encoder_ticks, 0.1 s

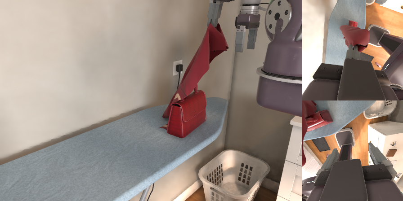R joints 6 -5 29 117 0 39 -6, 339 -220 1179, 0 0 -100, 0 -100 0, 94. L joints -33 -4 18 108 -1 45 -49, 364 -7 1278, 20 -12 -97, -97 -13 -19, 2. Torso joints 880. Camera -63 704 1311, 66 -66 -35, -71 -71 -1
2120,1995,2374,3382,2047,2491,1977,94,1668,2003,2248,3278,2034,2556,1493,2,880

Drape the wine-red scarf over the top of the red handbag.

2120,1995,2374,3382,2047,2490,1977,94,1623,1988,2277,3332,2043,2537,1528,1,880
